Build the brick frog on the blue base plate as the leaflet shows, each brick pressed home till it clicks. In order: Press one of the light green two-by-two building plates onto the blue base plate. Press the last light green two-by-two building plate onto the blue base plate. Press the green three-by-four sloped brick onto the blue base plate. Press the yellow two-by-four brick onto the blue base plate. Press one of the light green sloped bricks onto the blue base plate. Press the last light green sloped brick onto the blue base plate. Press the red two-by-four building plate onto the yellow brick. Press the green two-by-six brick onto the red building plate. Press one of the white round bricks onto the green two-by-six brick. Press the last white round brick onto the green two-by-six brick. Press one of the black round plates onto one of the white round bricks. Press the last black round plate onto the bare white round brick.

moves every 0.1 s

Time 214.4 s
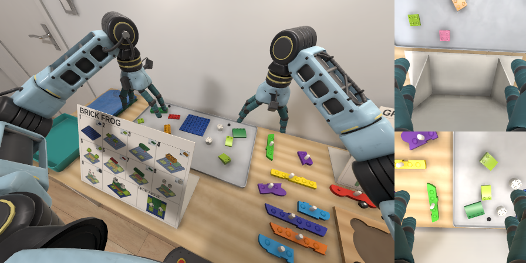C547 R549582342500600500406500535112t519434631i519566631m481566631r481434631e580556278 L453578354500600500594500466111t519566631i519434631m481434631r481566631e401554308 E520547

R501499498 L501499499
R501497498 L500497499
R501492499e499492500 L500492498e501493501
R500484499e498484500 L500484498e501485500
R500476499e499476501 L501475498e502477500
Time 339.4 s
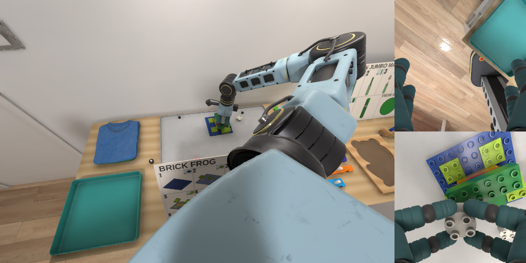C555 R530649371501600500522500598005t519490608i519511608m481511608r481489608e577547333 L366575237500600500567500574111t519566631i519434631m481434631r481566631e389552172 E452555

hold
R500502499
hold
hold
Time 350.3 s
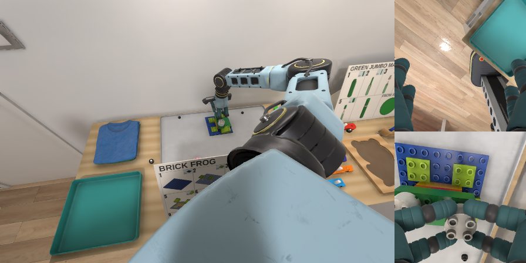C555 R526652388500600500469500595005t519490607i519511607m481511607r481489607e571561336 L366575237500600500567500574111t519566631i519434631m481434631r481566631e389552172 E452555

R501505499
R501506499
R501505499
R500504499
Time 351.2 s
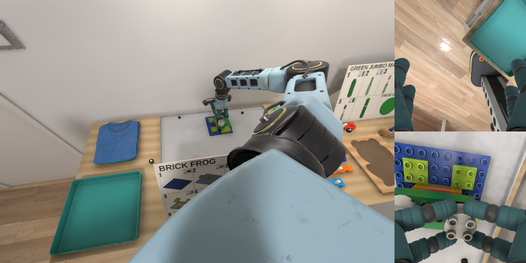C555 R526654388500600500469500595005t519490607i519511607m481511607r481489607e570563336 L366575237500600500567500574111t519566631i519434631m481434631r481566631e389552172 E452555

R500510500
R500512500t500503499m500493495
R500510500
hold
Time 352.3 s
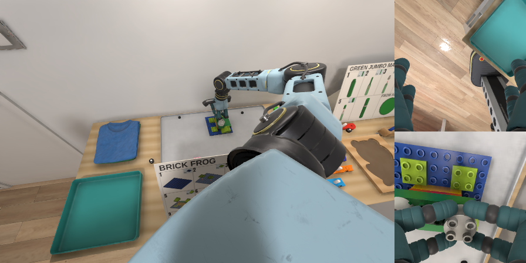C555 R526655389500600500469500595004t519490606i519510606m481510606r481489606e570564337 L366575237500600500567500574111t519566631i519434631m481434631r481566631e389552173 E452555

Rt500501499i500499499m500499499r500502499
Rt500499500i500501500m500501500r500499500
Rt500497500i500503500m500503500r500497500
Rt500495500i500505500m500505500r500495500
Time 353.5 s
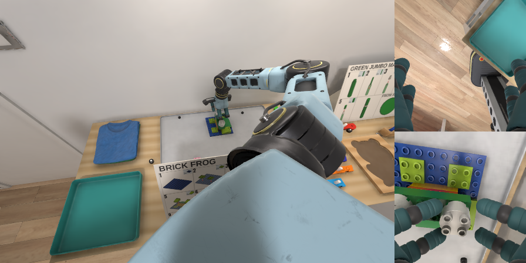C555 R526653388500600500469500595031t519476609i519523609m481524609r481477609e571562336 L366575237500600500567500574111t519566631i519434631m481434631r481566631e389552171 E452555

R504479499
R507479501500501500500t500505500i500495500m500495500r500505500
R518483505500506500500t500505500
R531488509500513500500t500505500i500495500m500495500r500505500
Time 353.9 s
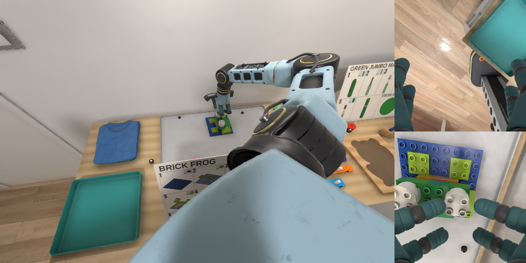C555 R528647389500600500471500596024t519480609i519520609m481520609r481480609e573557336 L366575237500600500567500574111t519566631i519434631m481434631r481566631e389552172 E452555

R544494512500521500500t500501499i500498499m500498499r500502499
R552500515500527500500t500503498i500495497m500495497r500505497
R556506516500531500500t500501499i500498499m500498499r500502499
R557511517500533499500t500503499i500496498m500496498r500504498
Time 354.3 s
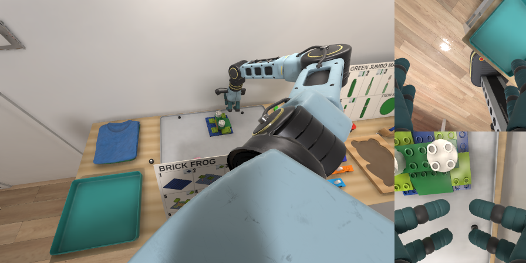C555 R544646393500600500497500600017t519483608i519516607m481516607r481484607e575552334 L366575237500600500567500574111t519566631i519434631m481434631r481566631e389552172 E452555

R555519516500533499500t500500502i500502502m500501502r500498502
R552524514501532499500r500498502
R546528511501528499500t500499501
R538527509501522499500
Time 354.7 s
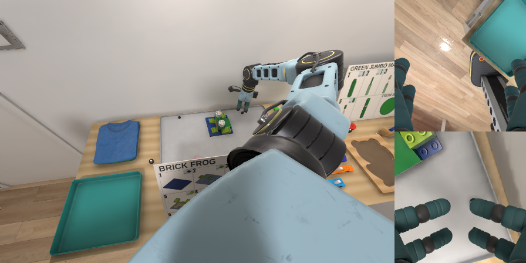C555 R561653398500600500533501595018t519483609i519517609m481517609r481483609e574557335 L366575237500600500567500574111t519566631i519434631m481434631r481566631e389552172 E452555

R527523506501514500500
R518518503
R510511501
hold
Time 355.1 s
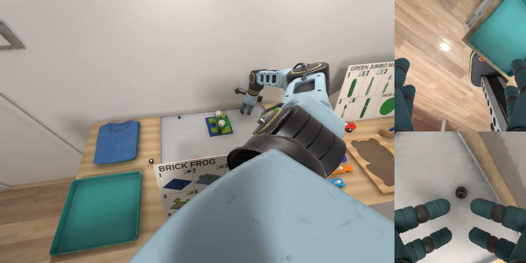C555 R568660400499600500544500590018t519483609i519517609m481517609r481483609e572564335 L366575237500600500567500574111t519566631i519434631m481434631r481566631e389552172 E452555

hold
R500499499500500499500
R500499499
hold
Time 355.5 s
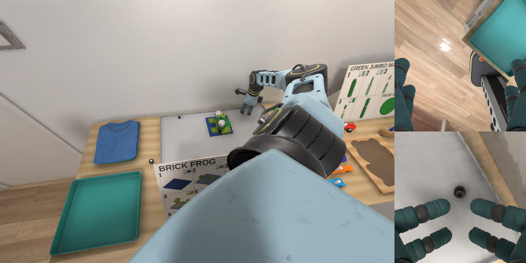C555 R569660400500600500544500590018t519483609i519517609m481517609r481483609e572564335 L366575237500600500567500574111t519566631i519434631m481434631r481566631e389552172 E452555

hold
R500506498
R501512498
R501516498
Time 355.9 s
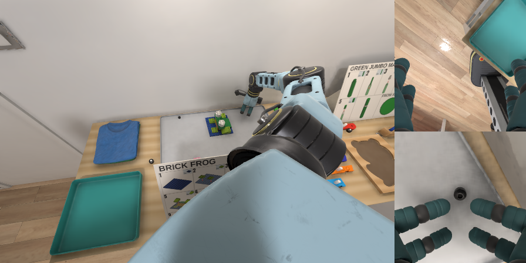C555 R569663400500600500544500590018t519483609i519517609m481517609r481483609e571566335 L366575237500600500567500574111t519566631i519434631m481434631r481566631e389552172 E452555

R501516499
R500514499
R500511499
R500507499e493505502
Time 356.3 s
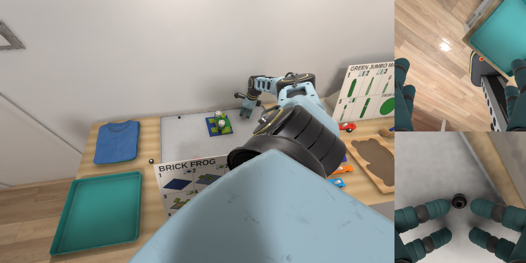C555 R569667400500600500544500590018t519483609i519517609m481517609r481483609e568571335 L366575237500600500567500574111t519566631i519434631m481434631r481566631e389552172 E452555

hold
R501501499
hold
hold
Rt500505500i500495500m500495500r500505500
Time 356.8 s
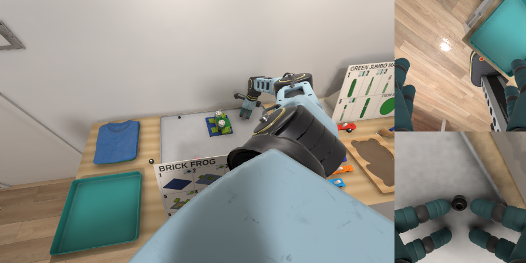C555 R569668400500600500544500590018t519483609i519517609m481517609r481483609e567571335 L366575237500600500567500574111t519566631i519434631m481434631r481566631e389552172 E452555

hold
Rt500505500i500495500m500495500r500505500
Rt500499500i500500499m500495500r500505500
Rt500499500i500500499m500495500r500505500
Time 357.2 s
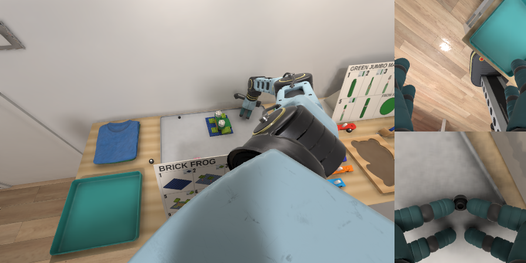C555 R569668400500600500544500590011t519487609i519514610m481511609r481488609e567571336 L366575237500600500567500574111t519566631i519434631m481434631r481566631e389552172 E452555

R501499499m500495500r500505500
R501498499m500495500r500505500
R501497499m500500499r500500499
Rt500503498i500496498m500498498r500502498
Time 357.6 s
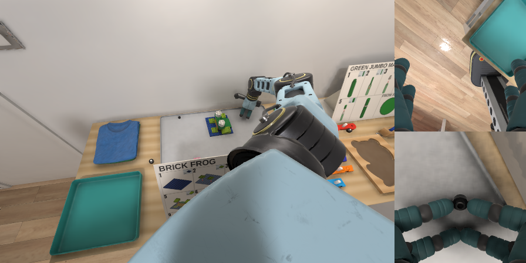C555 R569668400500600500544500590012t519486609i519514609m481507609r481493609e567571335 L366575237500600500567500574111t519566631i519434631m481434631r481566631e389552172 E452555

R500497499t500504498i500495497m500496497r500504497
Rt500504498i500495497m500496497r500504497
R500497499t500503501i500497501m500498501r500503501
R500496498t500500501i500500501m500499500r500501500
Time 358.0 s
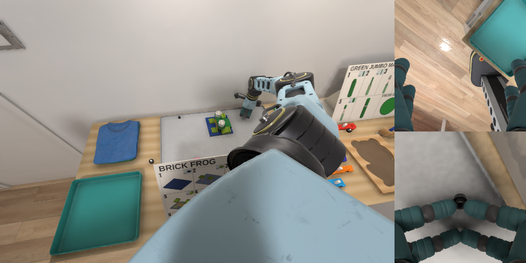C555 R569667400500600500544500590006t519489608i519511608m481506608r481494608e567570335 L366575237500600500567500574111t519566631i519434631m481434631r481566631e389552172 E452555

R500493498t500501499i500497499m500497498r500503498
R500489498t500503497i500494496m500494495r500506495
R501484498i500494495m500493495r500506495
R500482499t500504497i500493495r500507495
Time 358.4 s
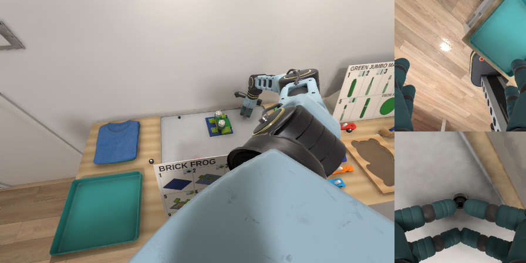C555 R569665400500600500544500590006t519489608i519511608m481506608r481494608e569568335 L366575237500600500567500574111t519566631i519434631m481434631r481566631e389552172 E452555

R500486499
hold
Rr500506496
R500498499
hold
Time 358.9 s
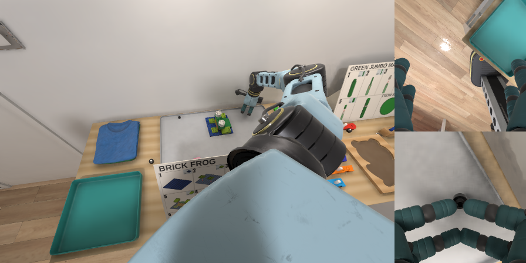C555 R569661400500600500544500590006t519489608i519511608m481506608r481494608e571565335 L366575237500600500567500574111t519566631i519434631m481434631r481566631e389552172 E452555

hold
hold
R499493498
R496486498500499500500
R490478495500495500500
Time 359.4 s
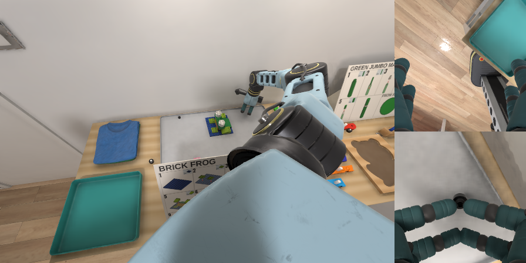C555 R569660400500600500544500590006t519489608i519511608m481506608r481494608e572563335 L366575237500600500567500574111t519566631i519434631m481434631r481566631e389552171 E452555

R482474491500491500500
R474472488500486500500
R468471486500482501500
R463473484500479501500
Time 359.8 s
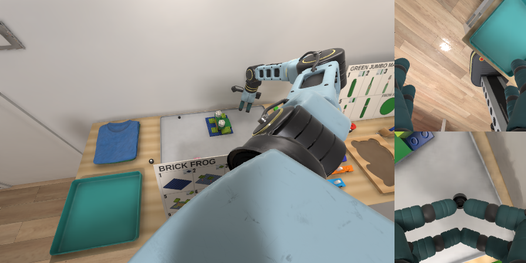C555 R562651397501600500532499595006t519489608i519511608m481506608r481494608e575554334 L366575237500600500567500574111t519566631i519434631m481434631r481566631e389552172 E452555

R460476483500478501500
R458480482499478500500
R456483482499478500500
R454487481499478500500
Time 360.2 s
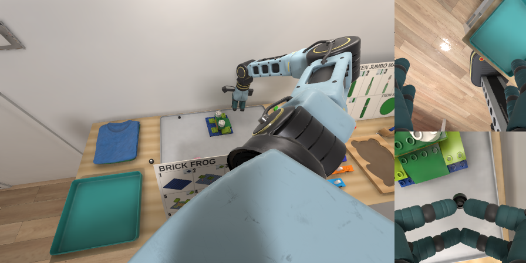C555 R548644392501600500508500600006t519489608i519511608m481506608r481494608e577548333 L366575237500600500567500574111t519566631i519434631m481434631r481566631e389552172 E452555

R454490481500479501500
R456496482500482501500
R461503484500487501500
R473510489499492500500
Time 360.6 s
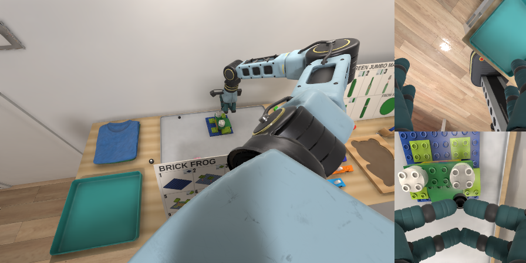C555 R534643387500600500486500599006t519489608i519511608m481506608r481494608e576550334 L366575237500600500567500574111t519566631i519434631m481434631r481566631e389552172 E452555

R485514494
R494512497
R499507499500500501500
hold
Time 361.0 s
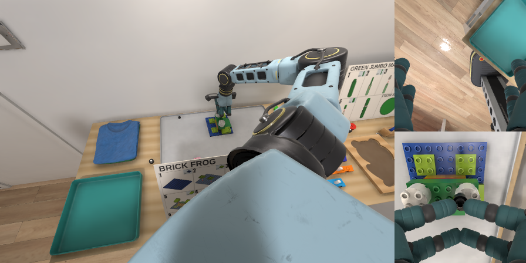C555 R530647385501600500483501599006t519489608i519511608m481506608r481494608e574554335 L366575237500600500567500574111t519566631i519434631m481434631r481566631e389552171 E452555

hold
hold
hold
R500501499
R500502499
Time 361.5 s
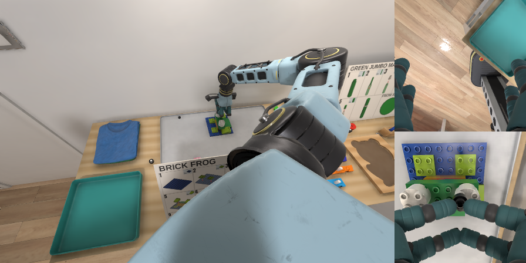C555 R530647385500600500483500599006t519489608i519511608m481506608r481494608e574554335 L366575237500600500567500574111t519566631i519434631m481434631r481566631e389552172 E452555

R500504499
R500504499
R500504499
hold
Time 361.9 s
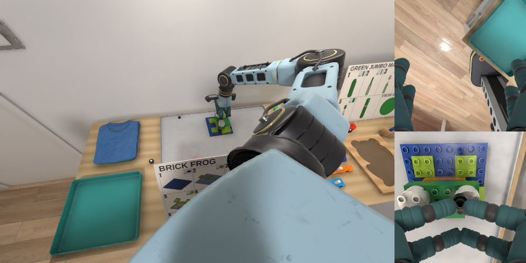C555 R530648385500600500483500599006t519489608i519511608m481506608r481494608e574555335 L366575237500600500567500574111t519566631i519434631m481434631r481566631e389552172 E452555

R500501499
hold
hold
R500500500
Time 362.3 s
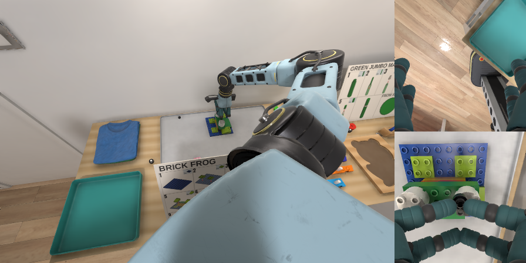C555 R530649385500600500483500599006t519489608i519511608m481506608r481494608e574555335 L366575237500600500567500574111t519566631i519434631m481434631r481566631e389552172 E452555

R501500500
hold
hold
hold
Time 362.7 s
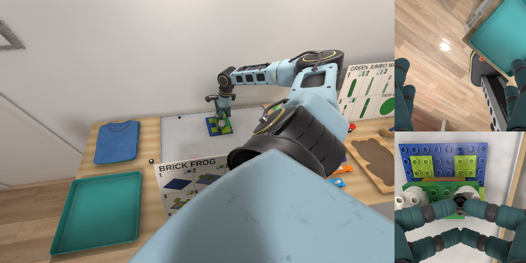C555 R530649386500600500483500599006t519489608i519511608m481506608r481494608e574556335 L366575237500600500567500574111t519566631i519434631m481434631r481566631e389552172 E452555

Rt500504499
hold
hold
R501502499
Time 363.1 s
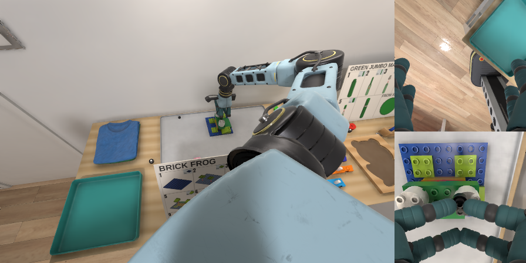C555 R530649386500600500483500599006t519489609i519511608m481506608r481494608e574556335 L366575237500600500567500574111t519566631i519434631m481434631r481566631e389552172 E452555

R500504499
R500506499
R500507499
hold
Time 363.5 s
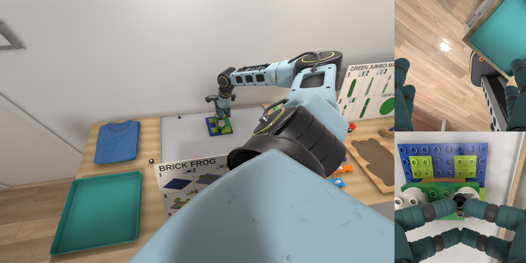C555 R530650386500600500483500599006t519489609i519511608m481506608r481494608e574556336 L366575237500600500567500574111t519566631i519434631m481434631r481566631e389552172 E452555

hold
hold
R501502499
R501501499
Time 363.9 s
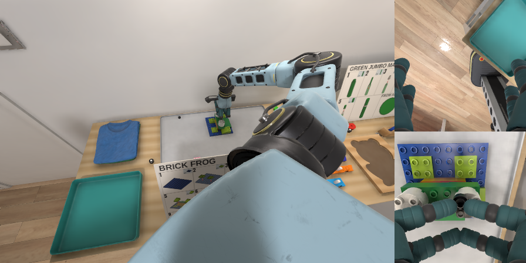C555 R530650386499600500483500599006t519489609i519511608m481506608r481494608e574557336 L366575237500600500567500574111t519566631i519434631m481434631r481566631e389552172 E452555

R501500499
R501499499t500503498i500494496m500495497r500505497
Rt500501499i500498499m500498499r500502499
Rt500499500i500501500m500501500r500499500
